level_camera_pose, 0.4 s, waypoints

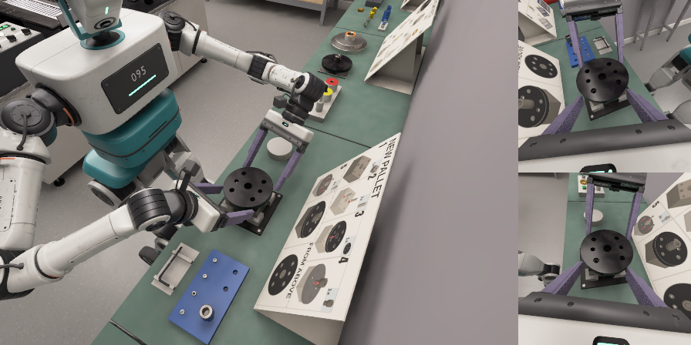R -76 607 379, 47 72 51, 73 0 -68, 103. L 1 605 463, -47 72 -51, -74 -1 67, 103. Base. Camera 695, -1 79 61, 100 1 0
R481652345547572551573500432103 L500651366453572449426499567103 B500500500

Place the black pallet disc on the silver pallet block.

R482652346547571552574501433100 L499652365452571448426499568100
